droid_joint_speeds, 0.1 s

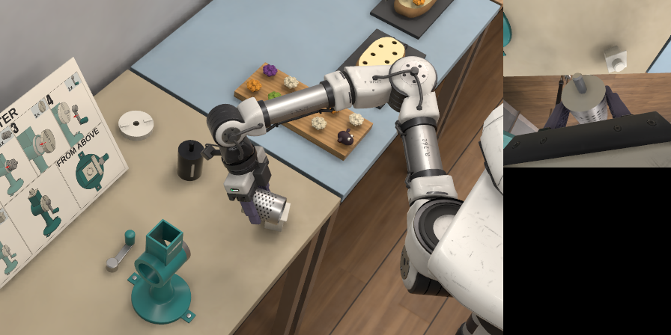R joints 58 104 -97 112 -64 98 38, 607 -43 158, -41 -10 -91, 23 -97 0, 59. Torso joints 664. Base. Camera 182 907 1532, 28 -57 -77, -83 -55 11

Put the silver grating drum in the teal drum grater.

[-0.01, -0.01, -0.03, -0.16, 0.18, -0.14, 0.50, 0.52, 0.000, 0.000, 0.000, 0.00]
